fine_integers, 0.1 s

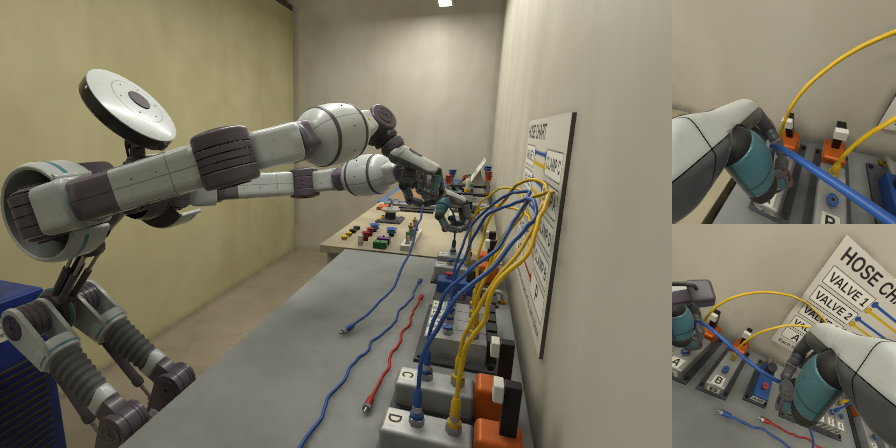R 907 220 234, 9 -1 -100, 99 -9 9, 0, tips 24 47 134, 28 66 136, 9 56 79. L 996 413 125, 26 -37 -89, -82 -57 -1, 0, tips 24 -47 133, 28 -65 135, 8 -54 93. Base. Camera 1027 -892 433, -30 93 -22, 95 32 1
90743,21993,23435,22721,20687,843,0,2427,4716,13411,2788,6585,13605,899,5626,7867,99590,41346,12458,25363,-13321,6118,0,2405,-4714,13318,2801,-6531,13524,815,-5395,9303,0,0,0

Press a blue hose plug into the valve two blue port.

89802,21088,19594,22751,20722,777,0,2532,5475,13009,2889,5986,13206,901,5635,7869,99472,41303,12566,25364,-13323,6119,0,2403,-5104,13319,2817,-6212,13449,798,-5411,9244,9,-2,0
